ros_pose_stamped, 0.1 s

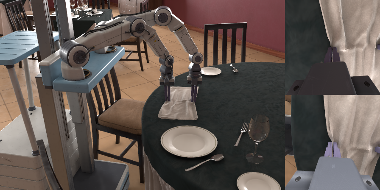R 621 222 14, 1 5 -100, 100 7 2, 3. L 771 231 15, 0 -18 -98, -100 -7 1, 2. Camera 914 -1396 839, -24 87 -44, 97 25 -4
right_pose: {position: {x: 0.6213, y: 0.2221, z: 0.0138}, orientation: {x: -0.682, y: -0.731, z: -0.023, w: 0.013}}
right_gripper: {position: 0.0027}
left_pose: {position: {x: 0.7707, y: 0.2314, z: 0.0151}, orientation: {x: 0.729, y: -0.679, z: 0.061, w: 0.065}}
left_gripper: {position: 0.0020}

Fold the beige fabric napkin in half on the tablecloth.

right_pose: {position: {x: 0.6183, y: 0.2220, z: 0.0387}, orientation: {x: -0.682, y: -0.731, z: -0.023, w: 0.012}}
right_gripper: {position: 0.0054}
left_pose: {position: {x: 0.7739, y: 0.2317, z: 0.0409}, orientation: {x: 0.729, y: -0.679, z: 0.060, w: 0.065}}
left_gripper: {position: 0.0050}
